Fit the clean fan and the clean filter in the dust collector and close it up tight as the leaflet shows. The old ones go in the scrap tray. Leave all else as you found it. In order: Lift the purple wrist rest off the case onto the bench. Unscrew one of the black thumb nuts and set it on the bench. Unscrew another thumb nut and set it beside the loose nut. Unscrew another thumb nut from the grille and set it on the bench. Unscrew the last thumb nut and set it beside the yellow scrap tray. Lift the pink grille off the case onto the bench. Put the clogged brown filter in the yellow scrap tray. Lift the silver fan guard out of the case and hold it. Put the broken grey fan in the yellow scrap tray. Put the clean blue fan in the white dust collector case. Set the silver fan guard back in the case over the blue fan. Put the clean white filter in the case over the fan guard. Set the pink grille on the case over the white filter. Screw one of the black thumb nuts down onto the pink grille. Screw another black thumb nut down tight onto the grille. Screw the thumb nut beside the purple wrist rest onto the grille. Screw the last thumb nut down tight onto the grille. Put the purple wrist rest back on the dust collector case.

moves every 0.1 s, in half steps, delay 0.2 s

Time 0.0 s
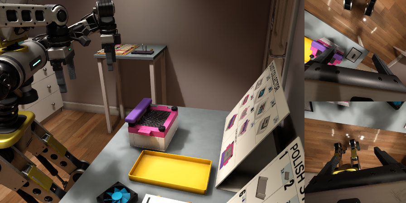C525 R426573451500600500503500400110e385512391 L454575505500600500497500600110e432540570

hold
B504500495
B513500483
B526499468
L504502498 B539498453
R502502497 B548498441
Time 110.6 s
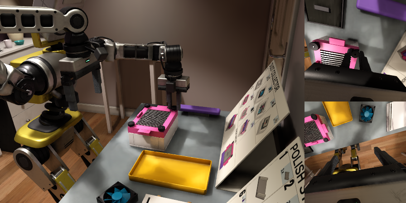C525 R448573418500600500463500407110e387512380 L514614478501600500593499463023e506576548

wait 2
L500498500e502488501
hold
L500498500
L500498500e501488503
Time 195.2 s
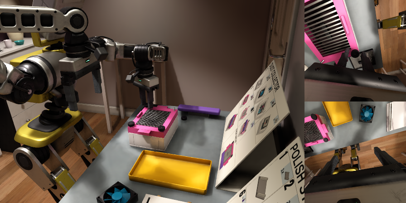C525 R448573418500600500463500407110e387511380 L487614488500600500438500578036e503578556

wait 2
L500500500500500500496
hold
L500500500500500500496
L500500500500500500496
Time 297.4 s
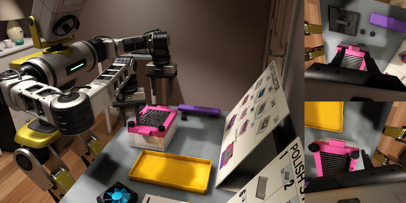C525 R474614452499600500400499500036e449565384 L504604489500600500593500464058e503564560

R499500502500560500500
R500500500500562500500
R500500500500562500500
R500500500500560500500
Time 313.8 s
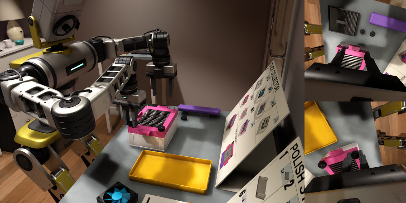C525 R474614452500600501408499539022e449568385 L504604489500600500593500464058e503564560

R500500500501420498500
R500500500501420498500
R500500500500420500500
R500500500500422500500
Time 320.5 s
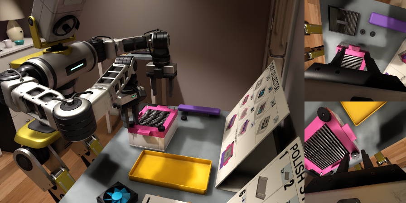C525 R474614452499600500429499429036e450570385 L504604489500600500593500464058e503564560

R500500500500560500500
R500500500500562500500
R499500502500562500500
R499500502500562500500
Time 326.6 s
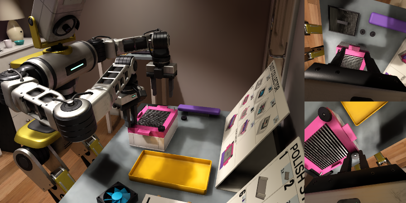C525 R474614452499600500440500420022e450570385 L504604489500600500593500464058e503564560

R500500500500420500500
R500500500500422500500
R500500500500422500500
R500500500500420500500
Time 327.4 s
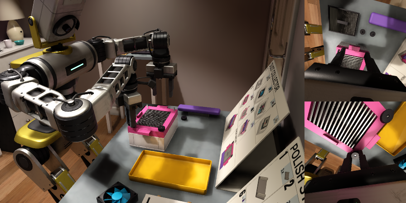C525 R474614452500600499553499415022e450570386 L504604489500600500593500464058e503564560

hold
hold
hold
R500498500
hold
R500500500
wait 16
R500500500500500500515
R500500500500500500514
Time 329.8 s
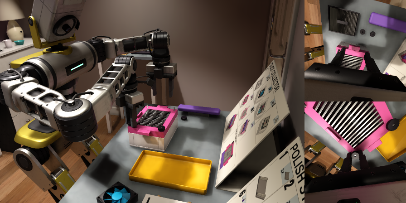C525 R474614452500600499564499423022e450570386 L504604489500600500593500464058e503564560

hold
hold
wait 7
R500500500500500500496
hold
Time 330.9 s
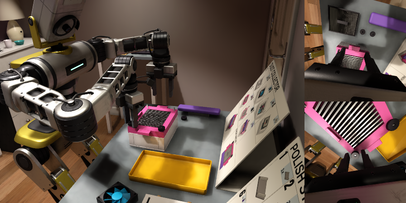C525 R474614452500600499564499423036e450570386 L504604489500600500593500464058e503564560

R500500500500500500496
hold
R500500500500500500496
hold
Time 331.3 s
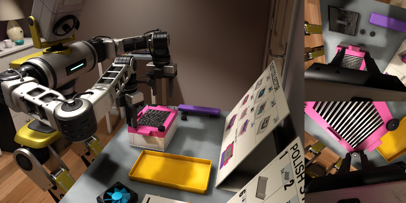C525 R474614452500600499564499423028e450570386 L504604489500600500593500464058e503564560

R500500500500500500496
hold
R500500500500500500496
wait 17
R500500500500500500515
R500500500500500500513
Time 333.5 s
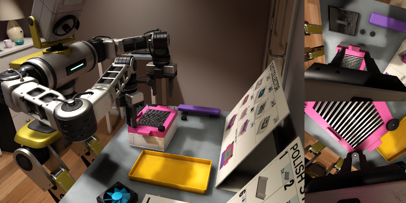C525 R474614452500600499564499423022e450570386 L504604489500600500593500464058e503564560

hold
hold
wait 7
R500500500500506500500
R500500500500528500500
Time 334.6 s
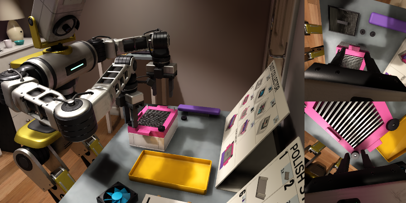C525 R474614452500600499564499423035e450570386 L504604489500600500593500464058e503564560

R500500500500550500500
R500500500500560500500
R500500500500562500500
R500500500500562500500
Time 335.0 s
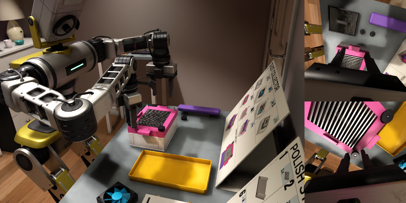C525 R474614452500600499542499409035e450570386 L504604489500600500593500464058e503564560

R500500500500562500500
R500500500501560498500
R500500500501560498500
R500500500500562500500
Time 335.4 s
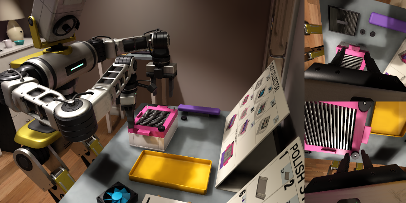C525 R474614452500600499496499400035e450570386 L504604489500600500593500464058e503564560

R500500500500562500500
R499500502500560500500
R500500500500560500500
R500500500500562500500
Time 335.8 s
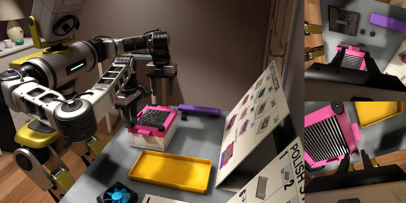C525 R474614452500600499452499412035e450570385 L504604489500600500593500464058e503564560

R500500500498562499500
R500500500498562499500
R500500500500562500500
R500500500501560498500
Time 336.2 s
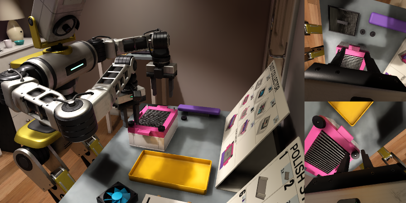C525 R474614452500600499418499443035e450570386 L504604489500600500593500464058e503564560

R500500500501560498500
R500500500500562500500
R501500498500562500500
R500500500500560500500
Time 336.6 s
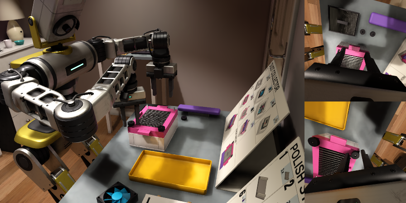C525 R474614452500600499401500486035e450571386 L504604489500600500593500464058e503564560

R500500500500560500500
R500500500500562500500
R500500500500562500500
R500500500501562498500
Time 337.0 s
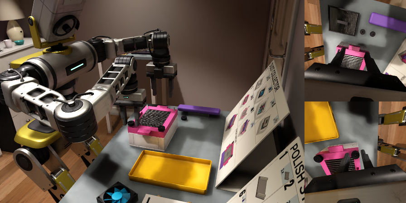C525 R474614452500600499405500532035e450571386 L504604489500600500593500464058e503564560

R500500500499562497500
R499500502498554499500
R499500502500532500500
hold
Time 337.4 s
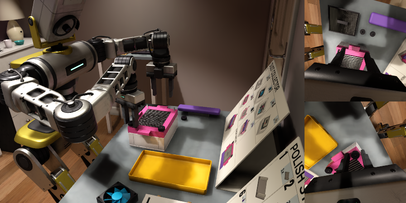C525 R474614452500600499430501571035e450571385 L504604489500600500593500464058e503564560

hold
hold
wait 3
R501500498500500500496
hold
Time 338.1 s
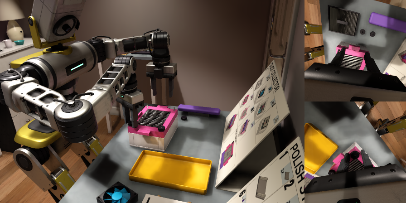C525 R474614452500600499436501577035e450571386 L504604489500600500593500464058e503564560

R500500500500500500496
hold
R500500500500500500496
hold
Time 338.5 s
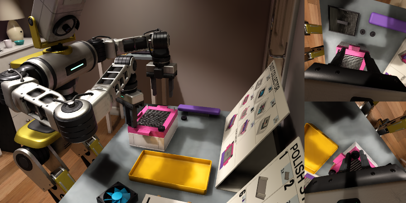C525 R474614452500600499436501577027e450571385 L504604489500600500593500464058e503564560

R500500500500500500496
hold
R500500500500500500496
hold
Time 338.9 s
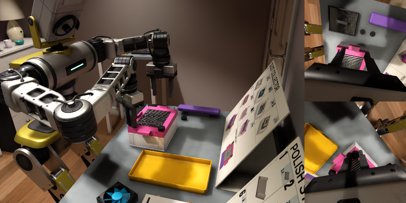C525 R474614452500600499436501577022e450571385 L504604489500600500593500464058e503564560

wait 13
R500500500500498500500
R500500500500486500500
R500500500500474500500
R500500500500470500500
R500500500500470500500
R500500500499470502500
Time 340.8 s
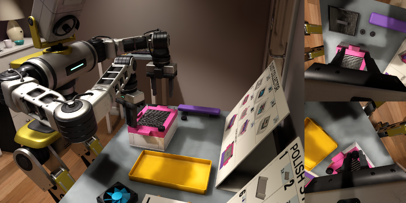C525 R474614452500600499427501568022e450571385 L504604489500600500593500464058e503564560

R500500500499470502500
R502500501500470500500
R500500500500468500500
R500500500500468500500
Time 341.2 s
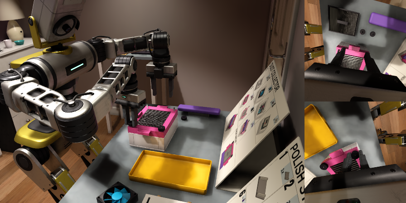C525 R474614452500600499413500550022e450571386 L504604489500600500593500464058e503564560

R500500500500470500500
R500500500500470500500
R500500500500470500500
R500500500500470500500
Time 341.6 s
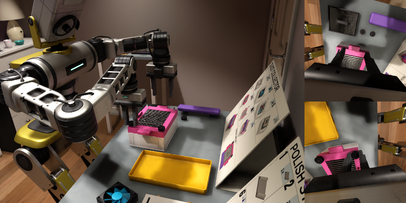C525 R474614452500600499404500528022e450571386 L504604489500600500593500464058e503564560

R500500500500470500500
R500500500500470500500
R500500500500470500500
R500500500500470500500
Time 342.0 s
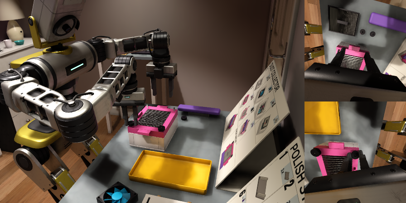C525 R474614452500600499400500505022e450571386 L504604489500600500593500464058e503564560

R500500500500472500500
R500500500500484500500
hold
hold
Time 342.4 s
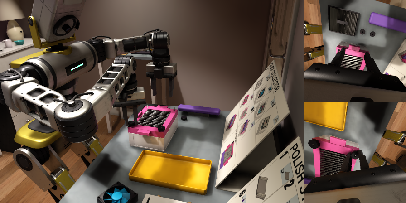C525 R474614452500600499401500484022e450571386 L504604489500600500593500464058e503564560

R500500500500494500500
R500500500499466502500
R500500500501440503500
R500500500502428501500
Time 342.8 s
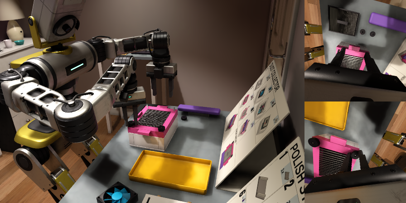C525 R474614452500600499402500478022e450571386 L504604489500600500593500464058e503564560

R500500500500426500500
R500500500500426500500
R500500500500426500500
R500500500500426500500
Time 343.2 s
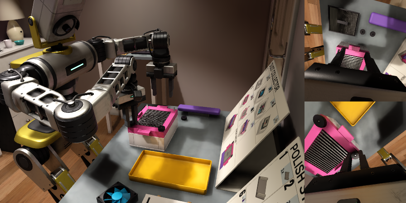C525 R474614452500600499427499431022e450571386 L504604489500600500593500464058e503564560

R499500502499426502500
R499500502499426502500
R502500501500426500500
R502500501500428500500
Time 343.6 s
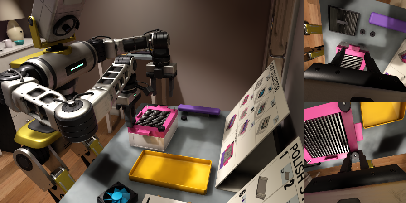C525 R474614452500600499475499403022e450571386 L504604489500600500593500464058e503564560

R500500500500428500500
R500500500502426501500
R500500500502426501500
R500500500500434500500
